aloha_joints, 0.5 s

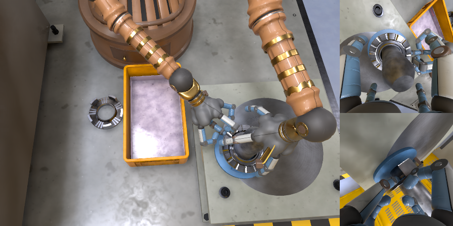R joints -24 36 -33 40 25 -19 -7, 773 331 314, 54 60 -59, 40 43 81, 15, tips 0 0 178, 34 0 132, 0 34 132, -34 0 132. L joints 13 61 7 20 1 -91 76, 826 395 410, -15 -17 -97, 5 -98 17, 195, tips 0 110 179, 109 0 179, 0 -110 179, -110 0 179. Torso joints 5. Camera 1041 99 1236, -37 2 -93, 6 100 0
[0.230, 1.060, 0.115, 0.348, 0.025, -1.595, 1.333, 1.00, 0.000, 0.110, 0.179, 0.109, 0.000, 0.179, 0.000, -0.110, 0.179, -0.110, 0.000, 0.179, -0.416, 0.633, -0.575, 0.705, 0.443, -0.331, -0.119, 0.08, 0.000, 0.000, 0.178, 0.034, 0.000, 0.132, 0.000, 0.034, 0.132, -0.034, 0.000, 0.132, 0.005]

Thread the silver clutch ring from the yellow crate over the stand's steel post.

[0.230, 1.059, 0.115, 0.350, 0.025, -1.596, 1.333, 1.00, 0.000, 0.110, 0.179, 0.110, 0.000, 0.179, 0.000, -0.110, 0.179, -0.109, 0.000, 0.179, -0.453, 0.697, -0.636, 0.525, 0.617, -0.212, -0.211, 0.00, 0.000, 0.010, 0.172, 0.034, 0.000, 0.132, 0.000, 0.035, 0.132, -0.034, 0.000, 0.132, 0.006]
